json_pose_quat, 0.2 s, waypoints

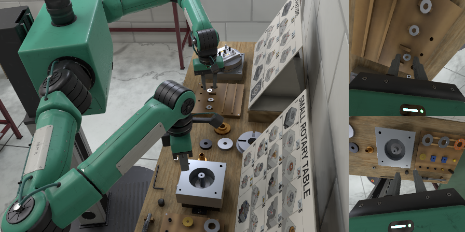R 377 -421 203, 0 0 -100, 3 -100 0, 30. L 494 87 43, 0 0 -100, -100 1 0, 30. Base. Camera 410 -1024 906, -5 74 -67, 99 -4 -12
{"right": {"position": [0.377, -0.421, 0.203], "rotation": [0.000, 1.000, 0.015, -0.001], "gripper": 0.030}, "left": {"position": [0.494, 0.087, 0.043], "rotation": [0.001, 0.705, -0.710, 0.001], "gripper": 0.030}, "base": [0.000, 0.000, 0.000]}

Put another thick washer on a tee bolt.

{"right": {"position": [0.377, -0.422, 0.203]}, "left": {"position": [0.494, 0.087, 0.038], "rotation": [0.001, 0.706, -0.709, 0.001]}}
